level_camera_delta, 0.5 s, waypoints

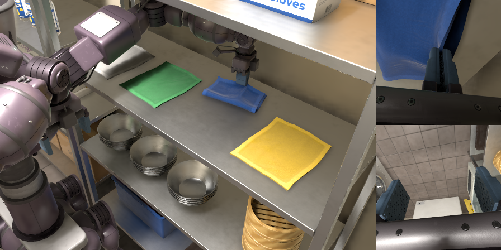R -292 589 650, 0 100 0, 69 0 73, 94. L 192 720 1090, 0 100 -1, 52 1 85, 3. Camera 1817, 0 65 76, 100 0 0

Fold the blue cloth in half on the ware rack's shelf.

R500500500 L510517515501501500498
